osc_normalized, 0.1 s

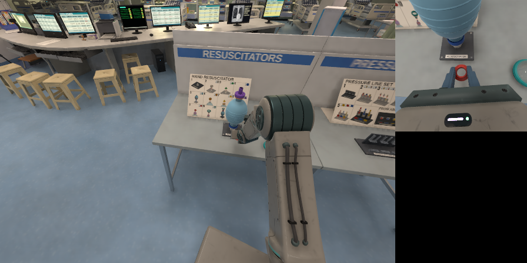R 679 236 81, 64 24 -73, 34 -94 -1, 27. Base. Camera -2 185 736, 65 30 -70, 42 -91 0

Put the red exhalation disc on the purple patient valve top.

[0.006, 0.003, 0.137, 0.000, 0.000, 0.000, 0.73, 0.000, 0.000, 0.000]
